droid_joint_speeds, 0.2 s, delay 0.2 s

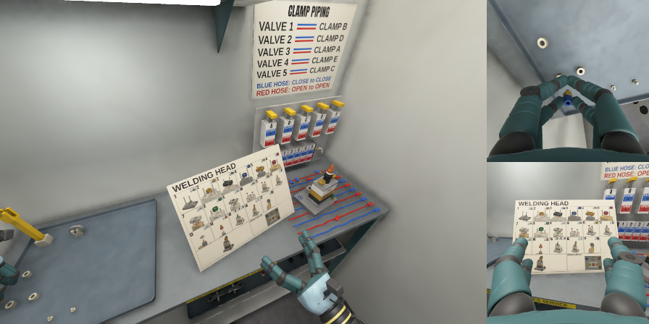R joints -38 37 -22 135 8 9 94, 357 -64 1011, 77 64 7, 64 -77 0, 112, tips 19 -66 131, 19 66 131, -19 66 131, -19 -66 131. L joints 92 119 -106 90 -94 82 -109, 175 657 936, -13 0 -99, 15 -99 -2, 0, tips 19 5 131, 19 -6 131, -19 -12 131, -19 13 131. Torso joints 757. Base. Camera 135 16 1470, 77 12 -62, 16 -99 0

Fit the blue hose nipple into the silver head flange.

[0.01, 0.00, -0.01, -0.02, 0.00, 0.01, -0.01, 0.00, 0.000, 0.000, 0.000, 0.000, 0.000, 0.000, 0.000, 0.000, 0.000, 0.000, 0.000, 0.000, 0.25, 0.09, -0.03, 0.45, -0.11, 0.24, 0.44, 1.00, 0.000, 0.000, 0.000, 0.000, 0.000, 0.000, 0.000, 0.000, 0.000, 0.000, 0.000, 0.000, 0.006, 0.000, 0.000, 0.00]
